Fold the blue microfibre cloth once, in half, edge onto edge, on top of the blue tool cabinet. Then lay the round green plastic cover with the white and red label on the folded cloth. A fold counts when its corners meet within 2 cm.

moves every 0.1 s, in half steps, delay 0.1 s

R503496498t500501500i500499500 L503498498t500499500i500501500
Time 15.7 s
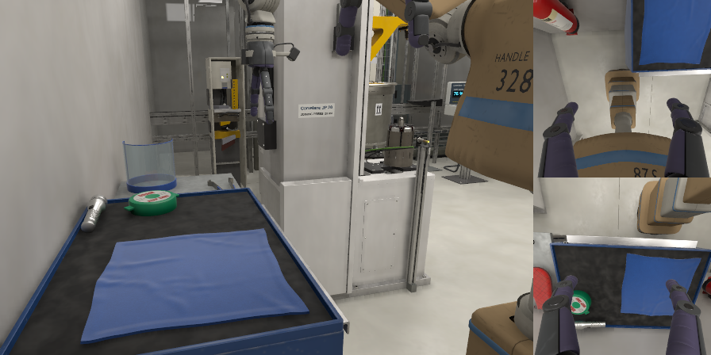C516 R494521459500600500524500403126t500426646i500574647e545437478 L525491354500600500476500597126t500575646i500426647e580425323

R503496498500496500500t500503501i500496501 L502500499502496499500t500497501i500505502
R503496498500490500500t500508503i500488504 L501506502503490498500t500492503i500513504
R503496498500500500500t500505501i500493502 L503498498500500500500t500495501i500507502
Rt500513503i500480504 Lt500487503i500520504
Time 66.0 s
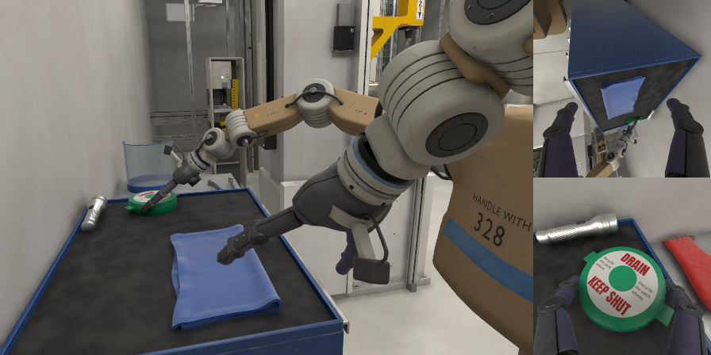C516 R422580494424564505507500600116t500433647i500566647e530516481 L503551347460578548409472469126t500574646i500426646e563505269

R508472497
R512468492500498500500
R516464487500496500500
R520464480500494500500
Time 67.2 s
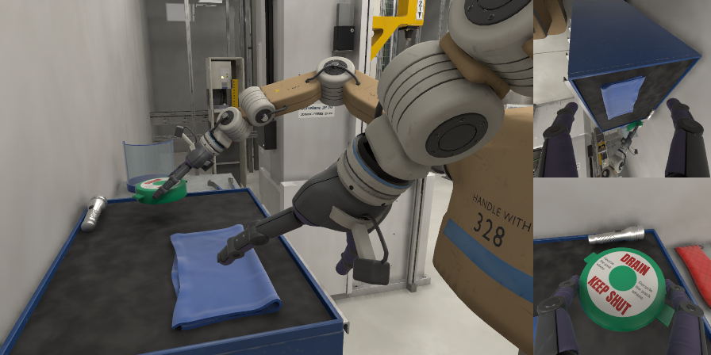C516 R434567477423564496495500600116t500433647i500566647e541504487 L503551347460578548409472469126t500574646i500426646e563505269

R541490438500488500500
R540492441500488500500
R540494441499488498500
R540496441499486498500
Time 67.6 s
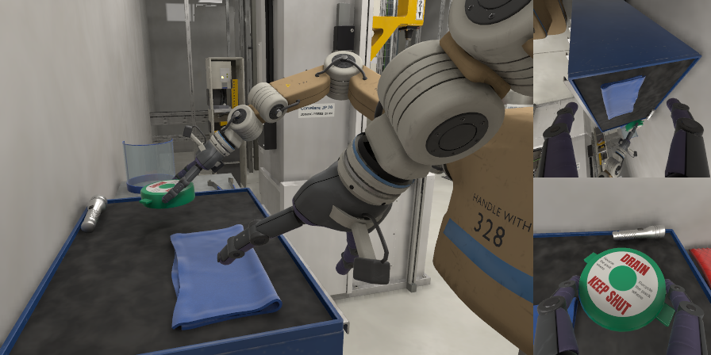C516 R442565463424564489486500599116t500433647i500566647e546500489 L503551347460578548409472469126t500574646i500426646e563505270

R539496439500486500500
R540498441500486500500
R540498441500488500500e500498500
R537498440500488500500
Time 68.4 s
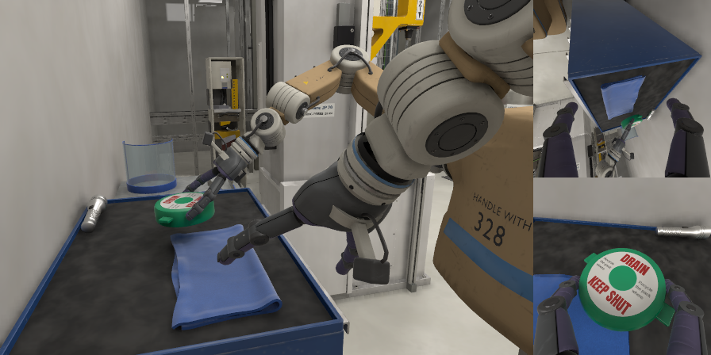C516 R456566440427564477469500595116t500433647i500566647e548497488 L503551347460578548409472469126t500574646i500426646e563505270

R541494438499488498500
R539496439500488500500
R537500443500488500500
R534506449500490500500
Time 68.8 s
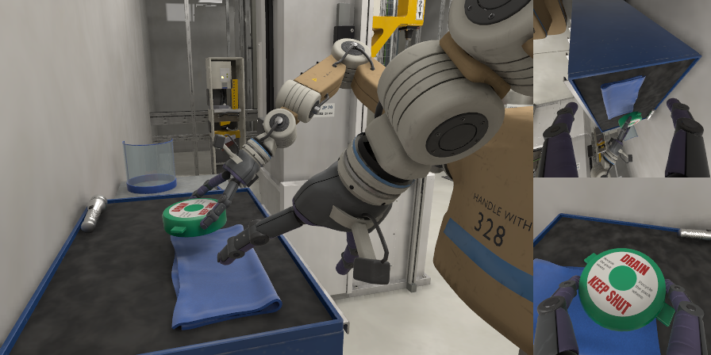C516 R465566426430564470461500592116t500433647i500566647e547493484 L503551347460578548409472469126t500574646i500426646e563505270

R530508454500490500500
R526512459500492500500
R521516463500492500500
R517518468
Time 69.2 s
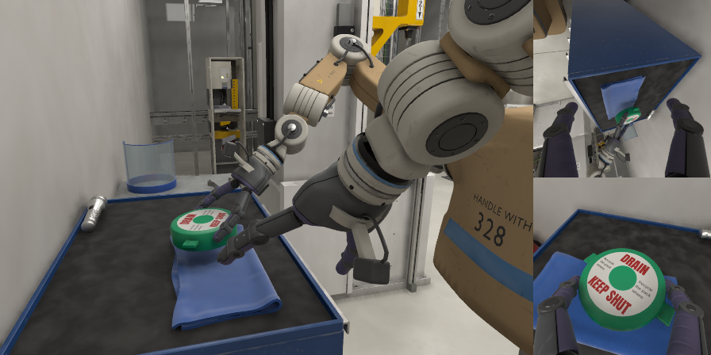C516 R470568416432564466455500589116t500433647i500566647e544492480 L503551347460578548409472469126t500574646i500426646e563505270

R513518472500496500500e475516487
R511518476t500518503i500470503e475522495
R510518482e477520494
R508512487
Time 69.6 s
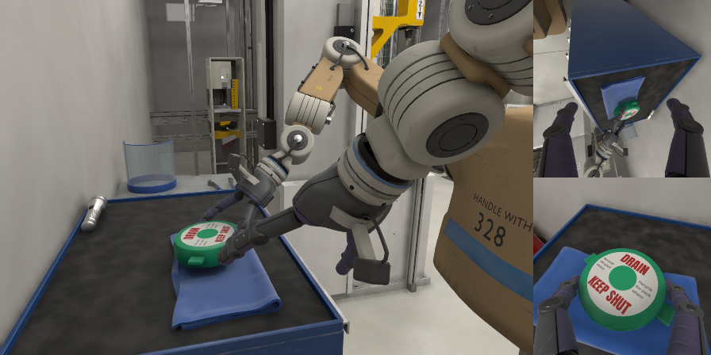C516 R472572411433565464453500588116t500433647i500566647e540495478 L503551347460578548409472469126t500574646i500426646e563505270

R508508490
R505502492498500501500
hold
hold
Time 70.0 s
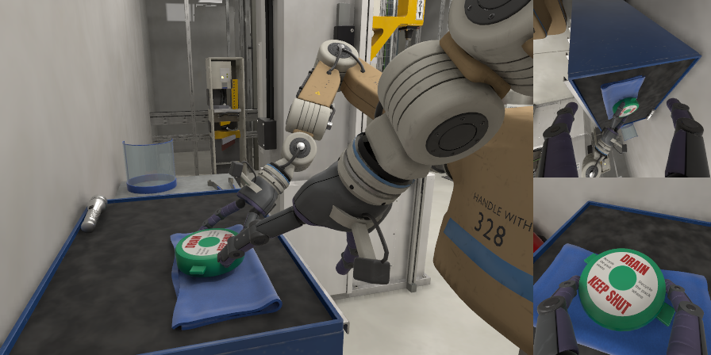C516 R473575409432564464453500588116t500433647i500566647e538496477 L503551347460578548409472469126t500574646i500426646e563505270

hold
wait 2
R503496501
hold
hold
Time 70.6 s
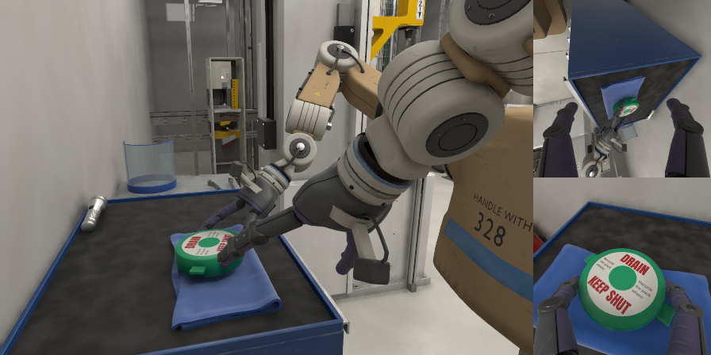C516 R473575410432564464453500588116t500433647i500566647e538496477 L503551347460578548409472469126t500574646i500426646e563505270

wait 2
R503500501
R503504501
R504506500
R504506500
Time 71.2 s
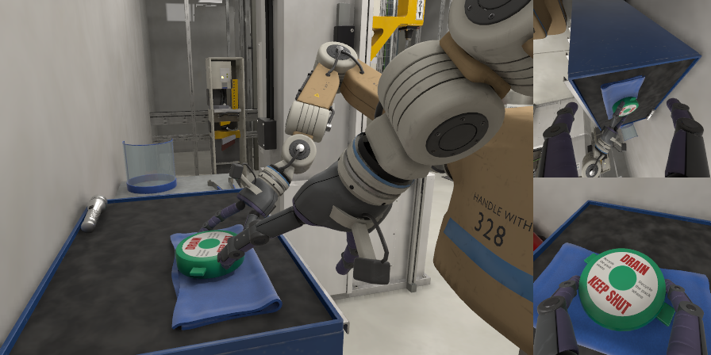C516 R473576410432564464453500588116t500433647i500566647e538497478 L503551347460578548409472469126t500574646i500426646e563505270

R504504500
R503502501
R503502498
R503502498
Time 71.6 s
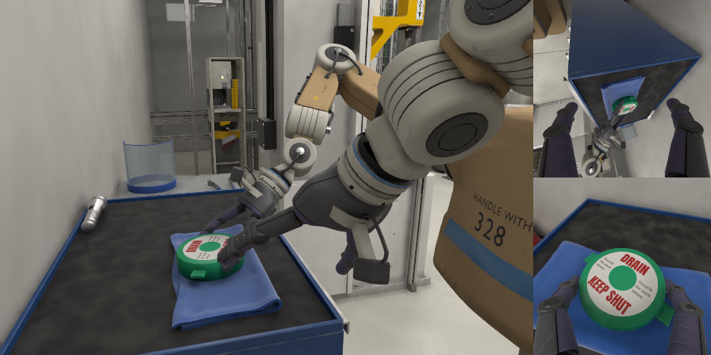C516 R473577410432564464453500588116t500433647i500566647e537498478 L503551347460578548409472469126t500574646i500426646e563505270

R503500498
R502500499
R502500499
R502502499
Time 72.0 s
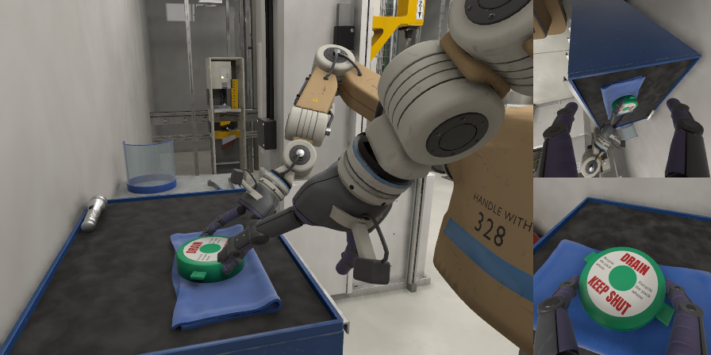C516 R473578410432564464453500588116t500433647i500566647e537498477 L503551347460578548409472469126t500574646i500426646e563505270

R502502499
R502496499
hold
hold
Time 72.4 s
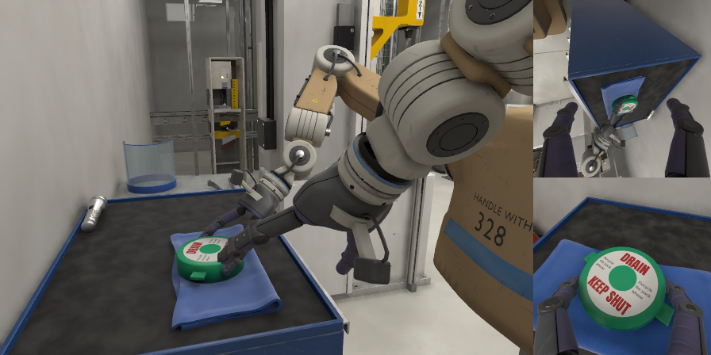C516 R473579410432564464453500588116t500433647i500566647e536499478 L503551347460578548409472469126t500574646i500426646e563505270

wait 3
Rt500516502i500472503
Rt500507501i500488502
Rt500499500i500501500
Rt500498500i500503500
Rt500496501i500504501
Rt500494500i500505500
Rt500496500i500504500
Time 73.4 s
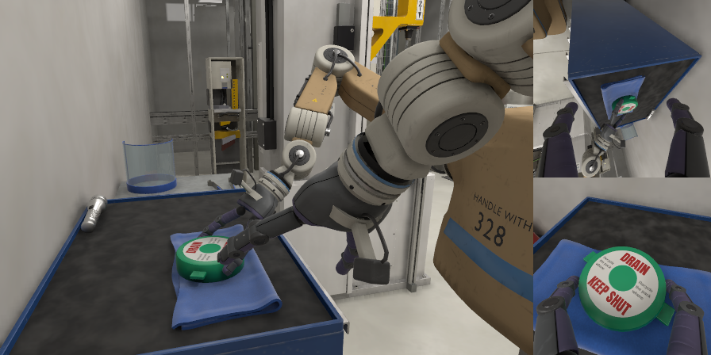C516 R473579410432564464453500588126t500428646i500571647e536498477 L503551347460578548409472469126t500574646i500426646e563505270

hold
hold
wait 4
R503492498
R503486498
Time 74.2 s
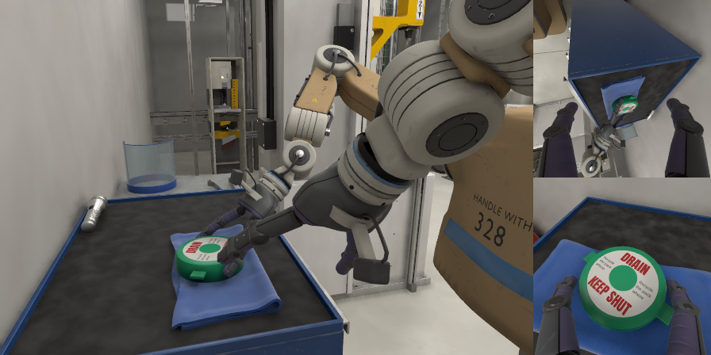C516 R473579410432564464453500588126t500425646i500574647e536498477 L503551347460578548409472469126t500574646i500426646e563505270

R504476500
R506472501
R508464505
R506458506
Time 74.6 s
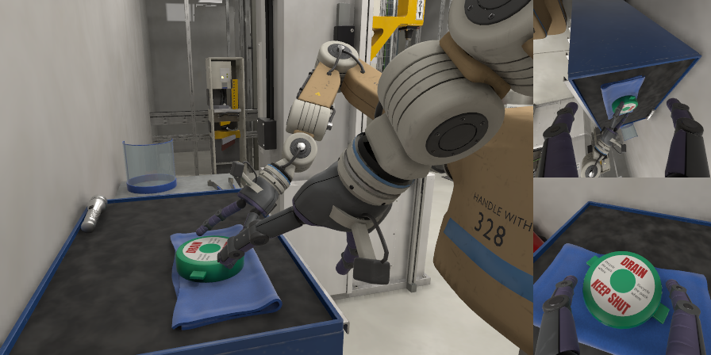C516 R473573410432564464453500588126t500425646i500574647e540495478 L503551347460578548409472469126t500574646i500426646e563505270

R505454508502502499500
R507452510502504499500
R508452516500506500500
R507452522500508500500
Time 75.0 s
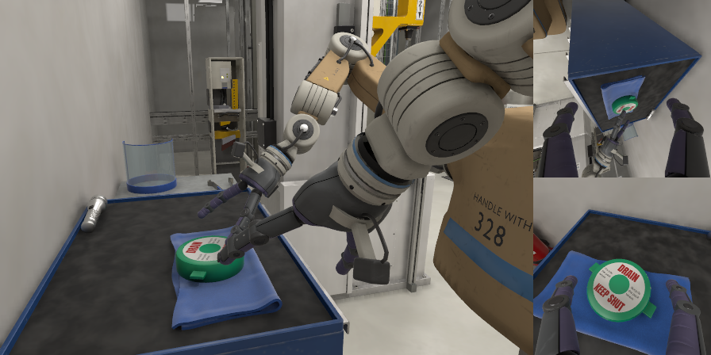C516 R474565412432564465454500589126t500425646i500574647e544492479 L503551347460578548409472469126t500574646i500426646e563505270

R503456527500510500500
R501456531500510500500
R501460535500510500500
R499466539503510501500
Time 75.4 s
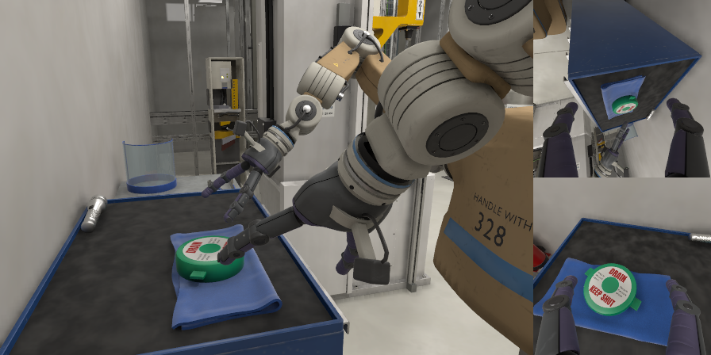C516 R474557419430564469460501592126t500425646i500574647e551488482 L503551347460578549409472469126t500574646i500426646e563505270

R498470542503510501500
R497472543500510500500
R496474541500510500500
R496476538500508500500
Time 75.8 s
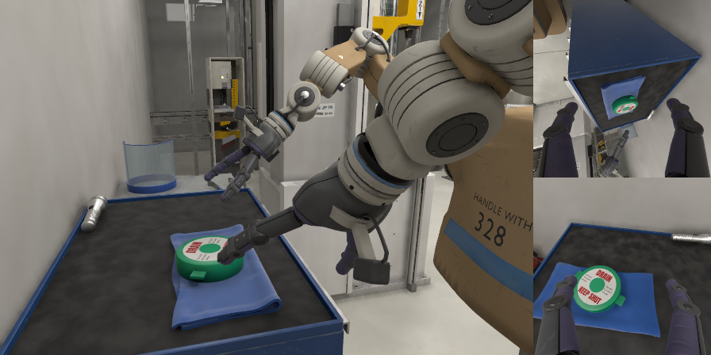C516 R473550429428564475467501595126t500425646i500574647e557489487 L503551347460578548409472469126t500574646i500426646e563505270

R497478533500508500500
R499484527500506500500
R500488522503506501500
R499490517
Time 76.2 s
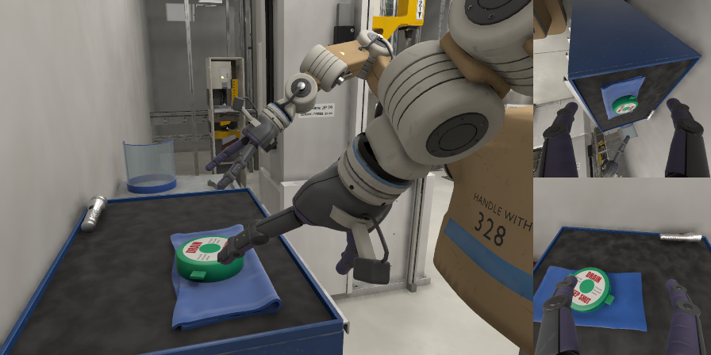C516 R472548435427564478472500596126t500425646i500574647e560490490 L503551347460578548409472469126t500574646i500426646e563505270

R499492510
R502494503
hold
hold
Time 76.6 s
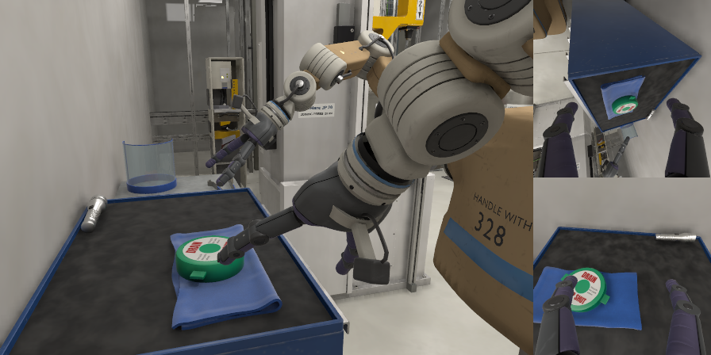C516 R472547437427564479472500596126t500425646i500574647e561490490 L503551347460578548409472469126t500574646i500426646e563505270

hold
hold
hold
hold
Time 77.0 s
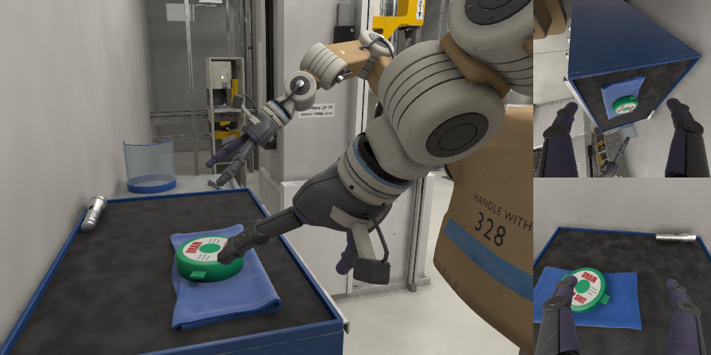C516 R472547437427564479472500596126t500425646i500574647e561490490 L503551347460578548409472469126t500574646i500426646e563505270

hold
hold
hold
hold
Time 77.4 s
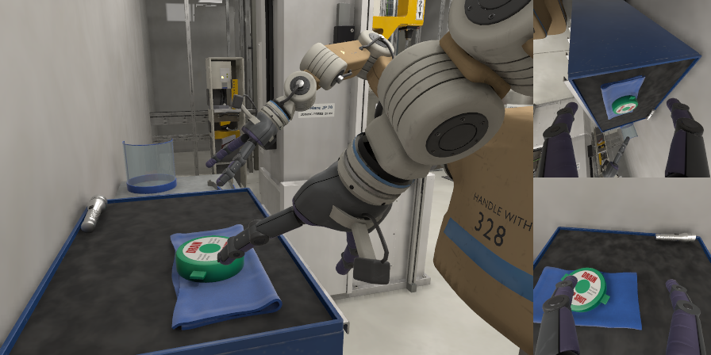C516 R472547437427564479472500596126t500425646i500574647e561490490 L503551347460578548409472469126t500574646i500426646e563505270

done
